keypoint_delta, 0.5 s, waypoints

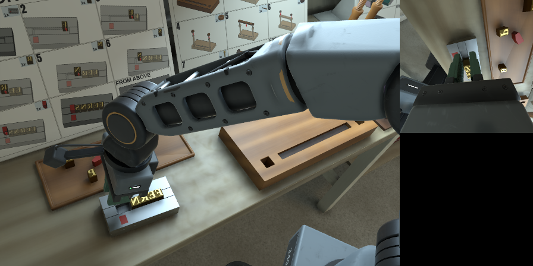R -60 532 297, -16 98 -6, -38 0 92, 16. Camera 1389, 12 76 63, 99 -15 0

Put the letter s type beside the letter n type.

R503516493501500504502500493
